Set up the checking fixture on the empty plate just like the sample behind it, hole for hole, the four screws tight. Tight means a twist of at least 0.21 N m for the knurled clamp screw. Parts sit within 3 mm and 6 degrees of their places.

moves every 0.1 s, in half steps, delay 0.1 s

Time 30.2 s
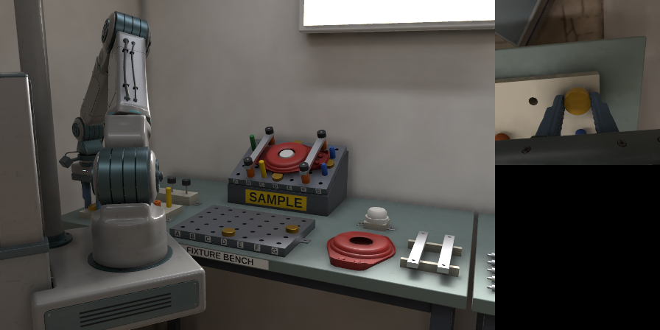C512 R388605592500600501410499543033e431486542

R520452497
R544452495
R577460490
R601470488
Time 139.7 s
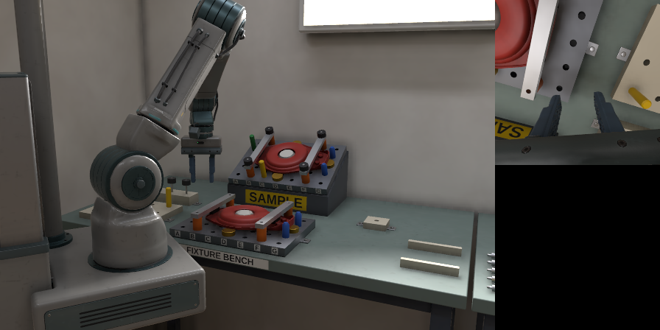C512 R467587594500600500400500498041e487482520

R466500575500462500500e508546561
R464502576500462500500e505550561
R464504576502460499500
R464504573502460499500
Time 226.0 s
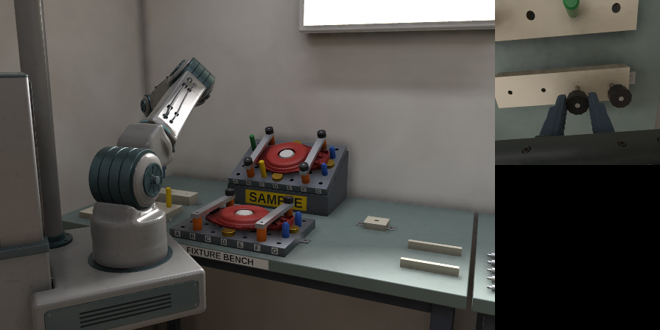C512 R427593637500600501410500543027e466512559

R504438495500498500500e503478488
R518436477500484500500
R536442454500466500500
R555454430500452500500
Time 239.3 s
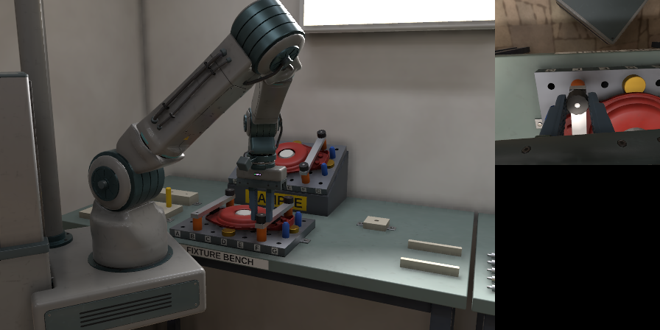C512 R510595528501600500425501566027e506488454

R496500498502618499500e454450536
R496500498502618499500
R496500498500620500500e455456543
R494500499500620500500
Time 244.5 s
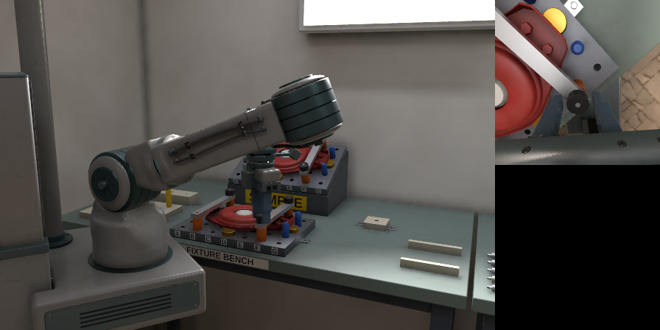C512 R509595528501600500541499409038e524520442

hold
hold
hold
hold
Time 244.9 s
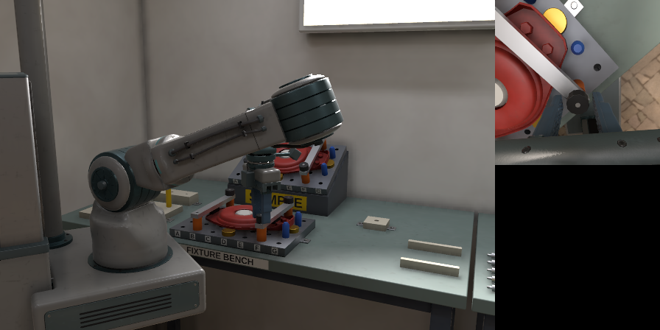C512 R509595528501600500542499409027e524520442

hold
R498500501500508500500
R498500501500548500500
R498500501500590500500e488464507
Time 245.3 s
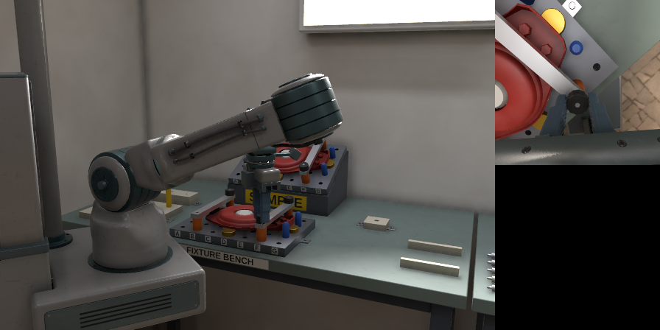C512 R509595528501600499530499405027e523518443

R498500501502614499500
R498500501502618499500e480456507
R498500501502618499500
R498500501503618500500e475454511
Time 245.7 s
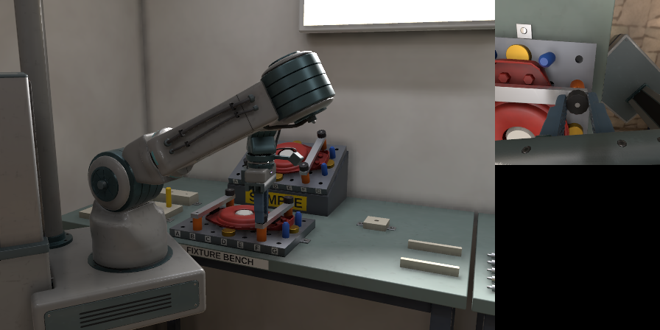C512 R509595528501600499443500418027e519509445

R497500500502618499500
R499500498502618499500e470450517
R499500498502618499500
R497500500502620499500e467450522
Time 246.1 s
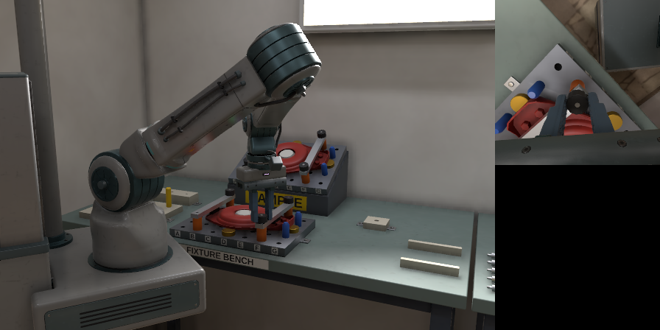C512 R510595528501600500403501477027e513498448

R497500500502620499500
R497500500500618500500
R497500500500618500500e459446532
R496500498500618500500
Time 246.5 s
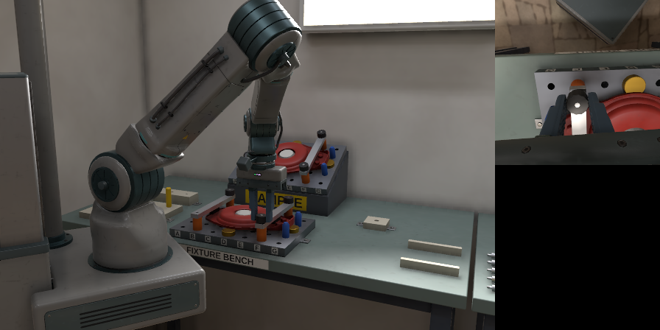C512 R510595528501600500425501566027e505487454

R496500498502618499500e456452537
R496500498499618498500
R496500498500618500500e453458544
R494500499500620500500e453462544
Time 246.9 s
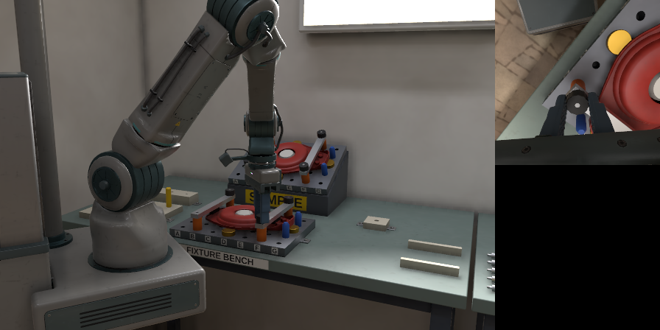C512 R510595528501600500498500600027e496478463

R494500499500620500500
R494500499500618500500e456468545
R497500500500618500500
R497498500500618500500e464478539
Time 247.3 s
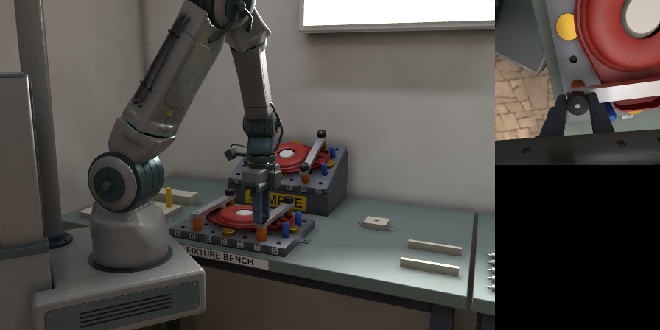C512 R510595528501600500565499576027e488472472

R497498500500618500500
R496498498500614500500e469484532
R496498498499596498500
R496498498499570498500
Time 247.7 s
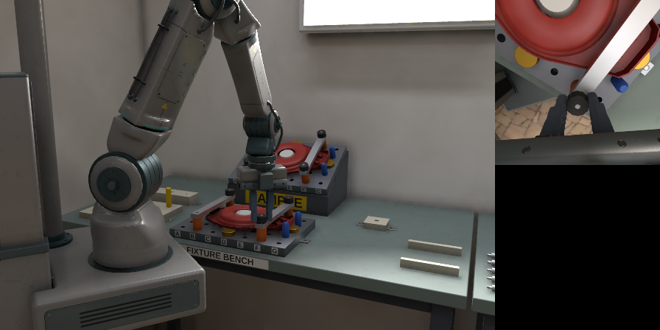C512 R510595529501600500600499502026e482468479

R496498498500538500500
R496498498500514500500
hold
hold
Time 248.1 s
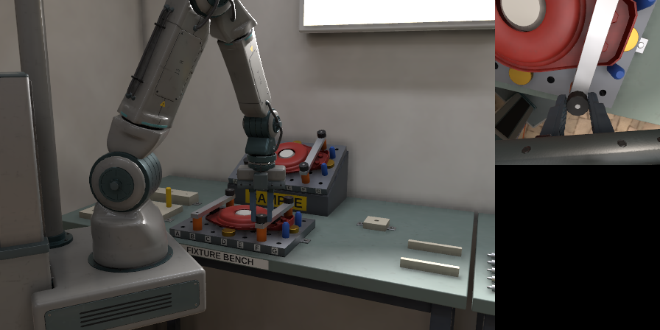C512 R510595529501600500600499490026e481468480

R496498498500500500511
hold
hold
hold
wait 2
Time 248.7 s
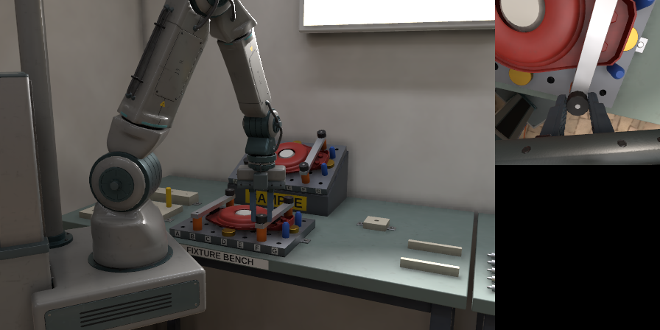C512 R509595528501600500599499490037e480468480

R499500498500490500500
R500502500498452501500
R499500498498410501500
R500500500498386501500e523512471
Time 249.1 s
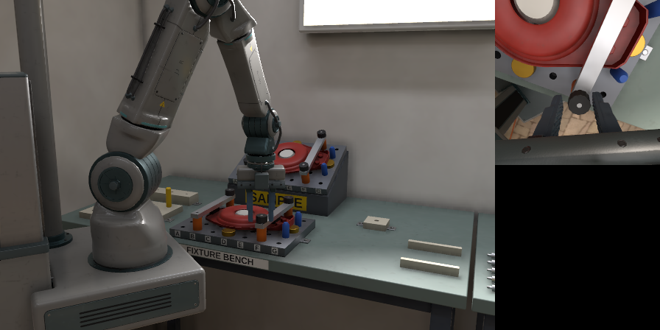C512 R509595528501600500598500521037e482468479

R500500500500382500500
R500500500498382501500e536520461
R500500500498382501500
R502500499500382503500e544526455
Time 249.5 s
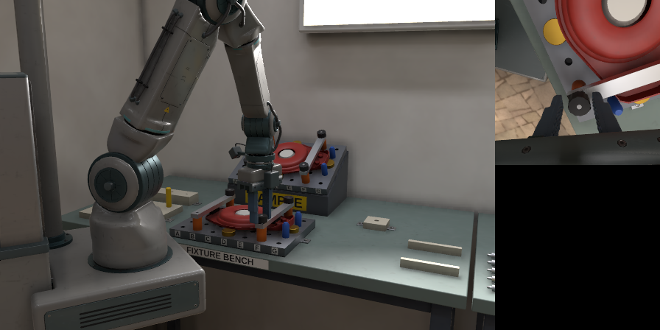C512 R509595528501600499540500592037e488472471

R500500500500382503500
R500500500500382500500e546534454
R501500502500382500500
R500500500498382501500e549544455
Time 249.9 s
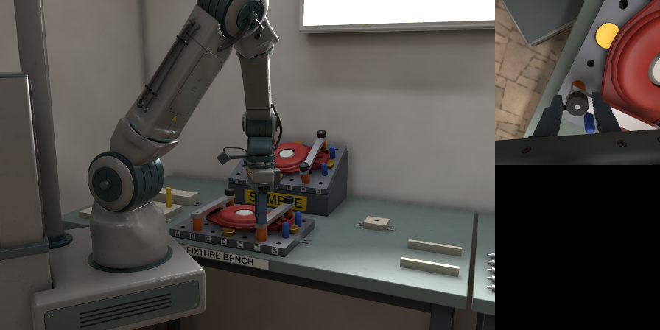C512 R509595528501600500469500595037e497479462

R500500500498382501500
R500500500498382501500e548550460
R500500500498382501500
R502500499498382501500e544556465
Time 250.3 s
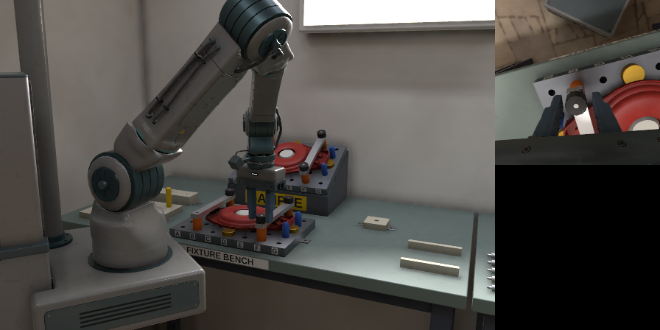C512 R509595528501600499409501541037e506488454

R500500500500382500500
R500500500500382500500e539556472
R500500500498382501500
R501500502498382501500e536556481
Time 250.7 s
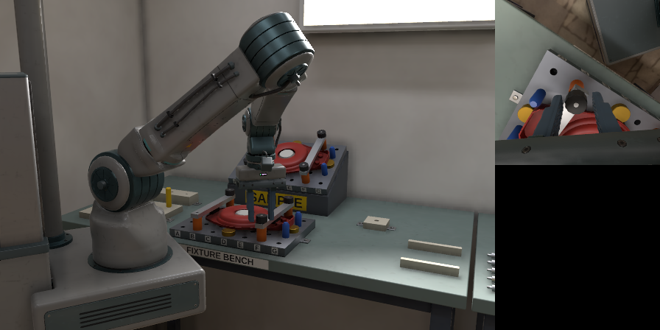C512 R509595528501600500409500460037e514500447

R501500502498382501500
R500500500500382500500e527552486
R500500500500380500500
R500500500498380501500e525552489
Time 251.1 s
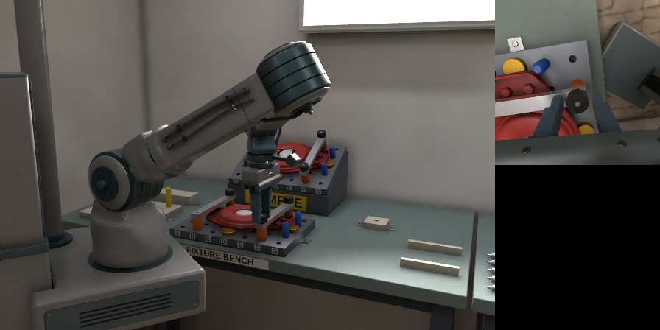C512 R509595528500600500469500405037e520510444

R500500500497386500500
R500500500500406500500e516540495
R500500500500430500500
R500500500500462500500
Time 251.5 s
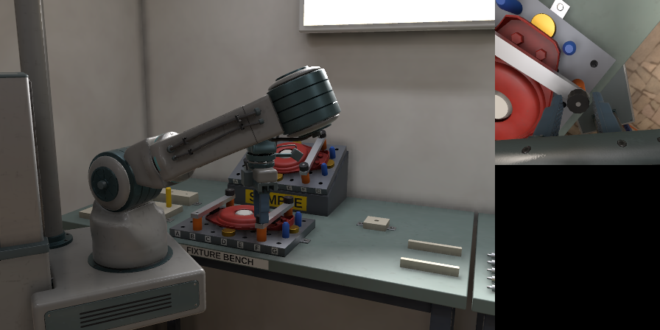C512 R509595528501600500535500406037e523518442

R500500500500486500500
R500500500500498500500
R499500498500500500463
R500500500
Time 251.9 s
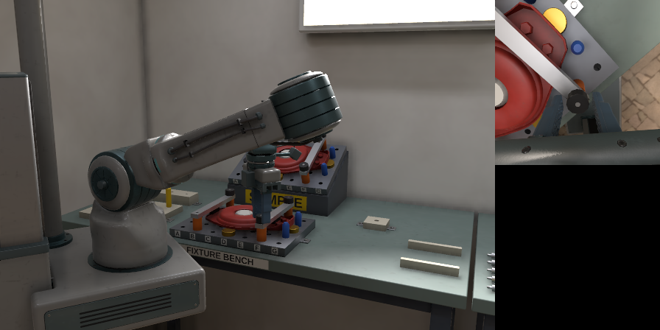C512 R509595528501600500542499409026e524519442

hold
hold
R498500501500508500500
R498500501500546500500e495486504
R498500501500590500500
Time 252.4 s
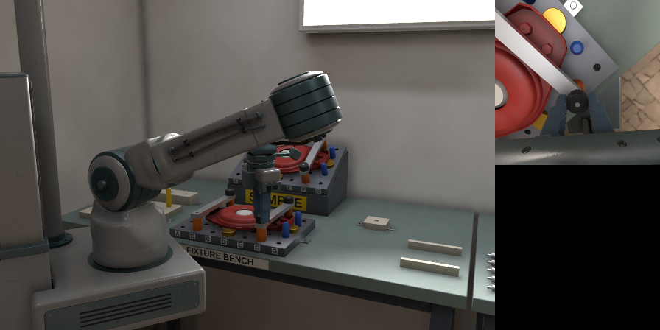C512 R509595528501600500537499407026e523517443

R498500501502614499500e480456507
R498500501502618499500
R498500501502618499500e477452512
R498500501502620499500
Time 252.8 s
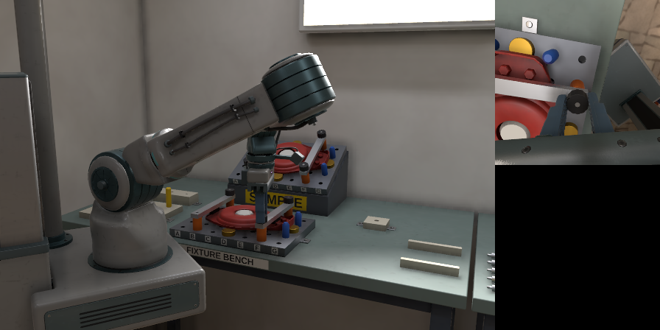C512 R509595528501600499452500412026e519508445

R497500500502620499500e473450514
R497500500502618499500
R497500500502618499500
R497500500502618499500e465448523
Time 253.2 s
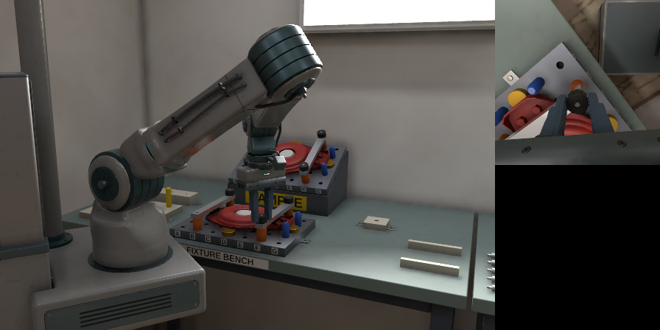C512 R510595528501600499403501478026e513497449

R497500500502618499500
R497500500502618499500e461450528
R497500500502620499500
R497500500502620499500e454450536
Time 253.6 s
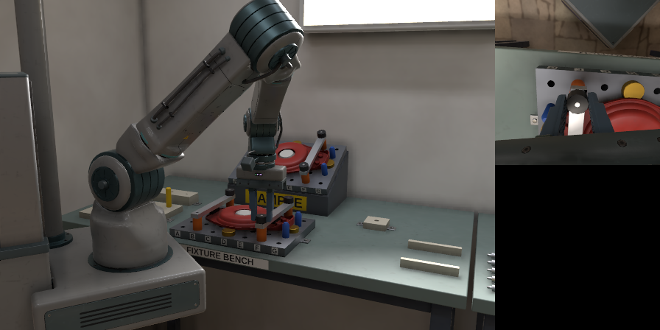C512 R510595528501600500412501548026e505487455

R496500498500618500500
R496500498500618500500e454454541
R496500498500618500500
R494500499500618500500e454462546
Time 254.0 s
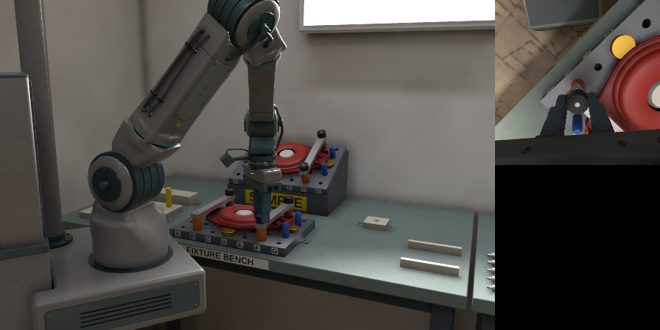C512 R510595528501600500488500599026e496477463

R494500499500618500500
R494500499500618500500e458472544
R494500499499618498500
R494500499500618500500e464480539
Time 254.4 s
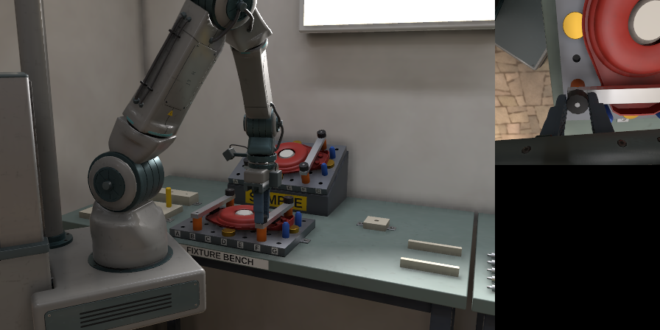C512 R510595528501600500557500582026e487471473

R496500501500620500500
R496500501500616500500e471486531
R496500501500596500500
R496500501500570500500
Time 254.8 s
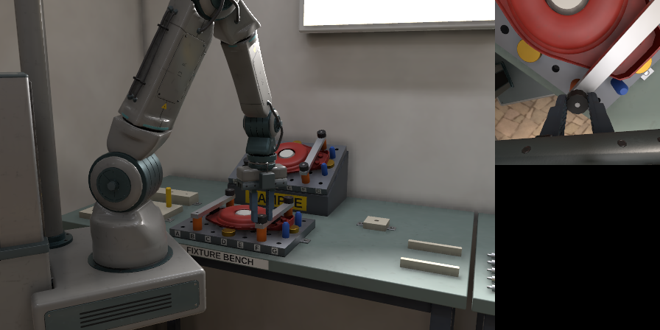C512 R510595528500600500599500514026e481468479

R496500501500538500500
hold
hold
R496500501500498500512
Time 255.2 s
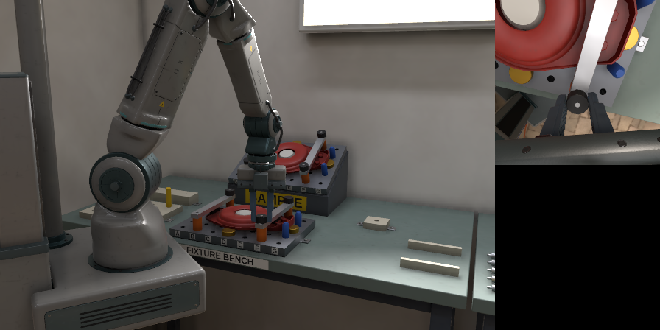C512 R510595528500600500599500490026e480468481

hold
hold
hold
R502500499500492500500
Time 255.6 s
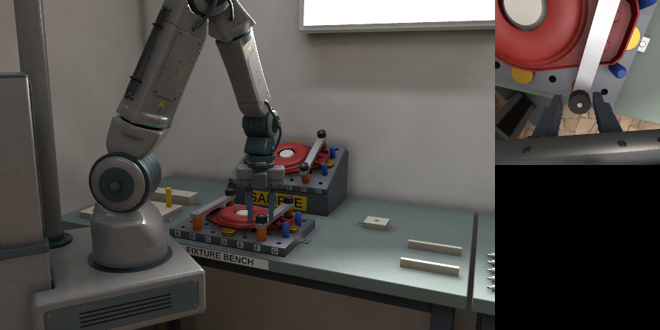C512 R509595528500600500600500491038e480468481

R500500500500454500500
R500500500500410500500
R499500498500386500500e524510472
R500500497498382501500
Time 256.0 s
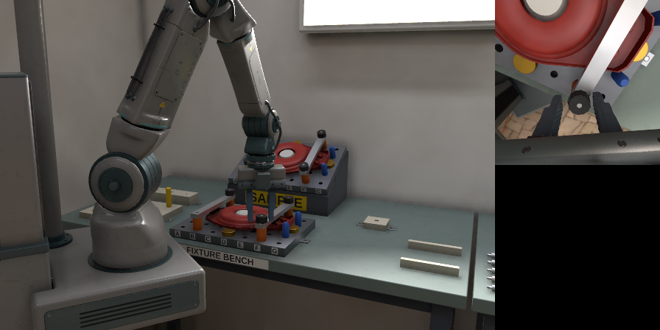C512 R509595528501600500595499532038e482469477

R502500499498382501500e534518462
R501500502498382501500
R500500500501382502500e541524458
R500500500500382503500
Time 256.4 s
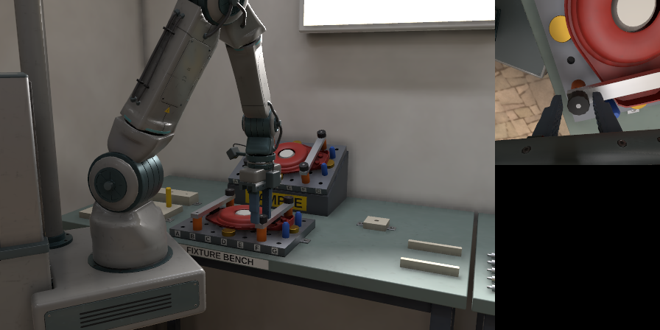C512 R509595528501600500530500595038e489473470

R500500500498382501500e546534454
R501500502500382500500
R500500500500382500500e547542453
R500500497498382501500
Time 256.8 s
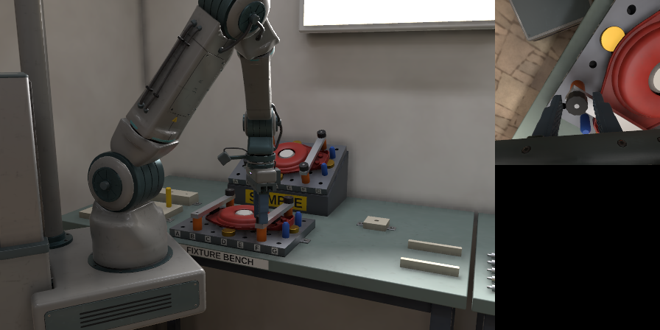C512 R509595528501600500450500586038e498480460

R500500500498382501500e549550459
R500500500498382501500
R500500500498382501500e544554465
R500500500498382501500
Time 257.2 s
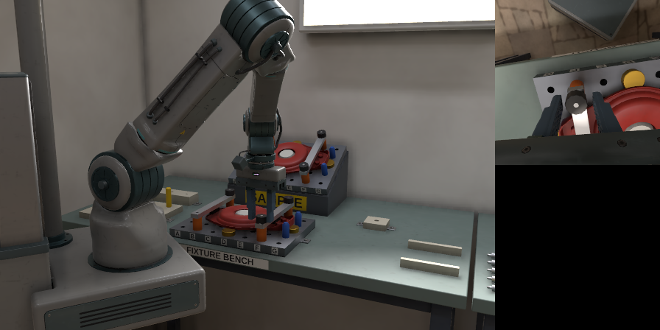C512 R509595528501600500402501521038e508490452

R501500502498382501500e540554470
R500500500500382500500
R500500500500382500500e535556477
R500500500498382501500
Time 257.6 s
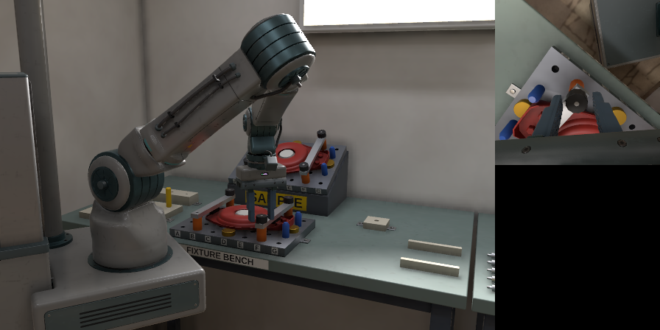C512 R509595528501600500413501450038e515501447

R500502500498382501500e531554485
R500500500500382500500
R500500500500382500500e523552488
R500500500497384500500
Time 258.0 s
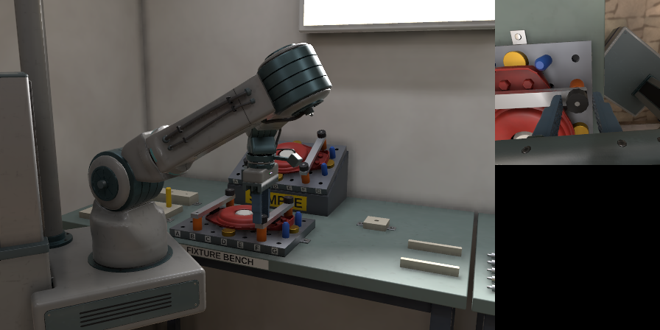C512 R509595528500600500479500402038e521512443

R500502500497404500500e519540496
R500500500500430500500
R500500500500462500500
R500500500500486500500
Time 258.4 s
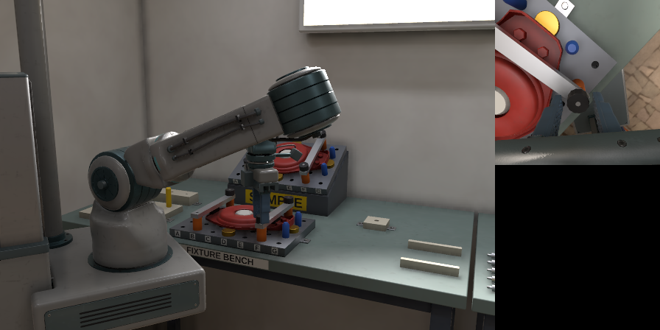C512 R509595528501600500539499408038e523518443

hold
R500500500500500500462
hold
hold
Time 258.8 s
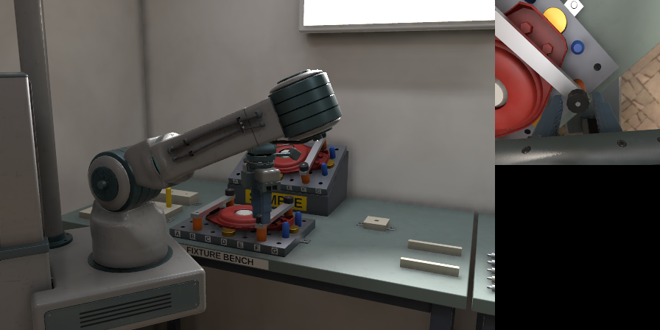C512 R509595528501600499542499409026e523518443

hold
R500500500500508500500
R500500500500548500500
R500500500502590499500e486468505
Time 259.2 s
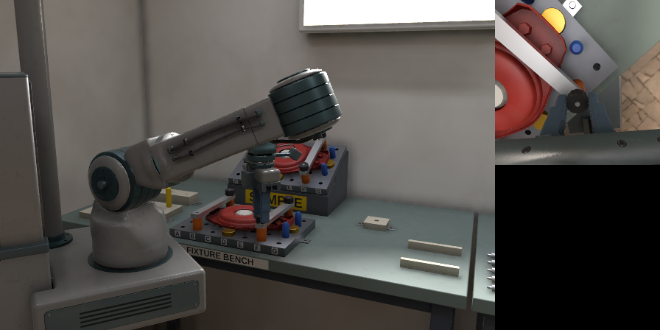C512 R509595528501600499530499405026e523516443

R500500500502612499500
R500500500502616499500
R500500500502618499500e474452512
R500500500502618499500
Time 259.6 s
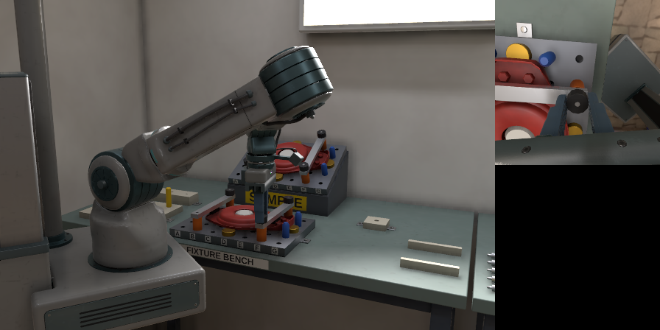C512 R509595528501600499443500418026e518507445

R500500500502618499500e472452516
R499500498502618499500
R499500498502618499500e467446522
R497500500502618499500
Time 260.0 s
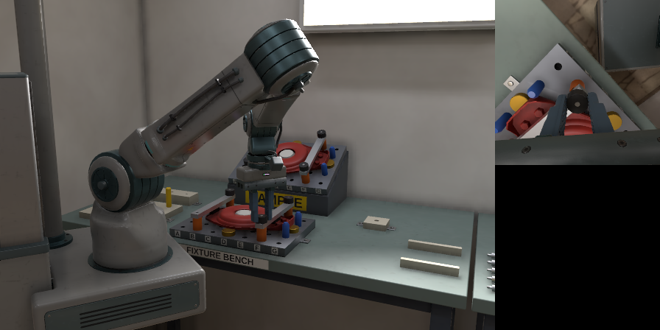C512 R510595528500600500401500487026e512497449

R497500500502618499500e461448528
R497500500499618498500
R496500498499618498500e459450535
R496500498500618500500
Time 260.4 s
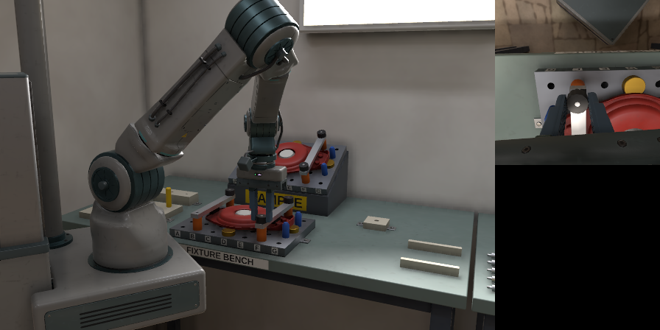C512 R510595528501600500417501556026e504486456

R496500498502618499500
R496500498500618500500e452454543
R496500498499618498500
R494500499500618500500e458464544
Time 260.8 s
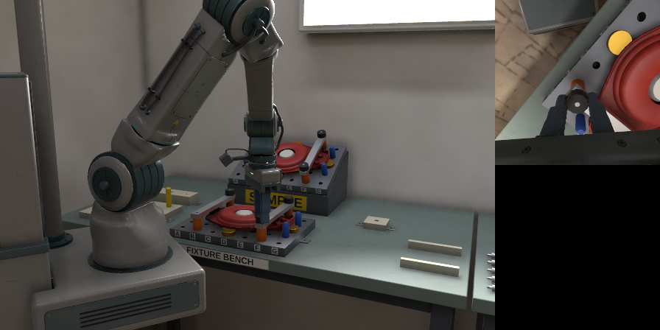C512 R510595528501600500486500599026e495477464

R494500499500618500500
R494500499500616500500e461474541
R494500499500616500500
R494500499500618500500e463480537
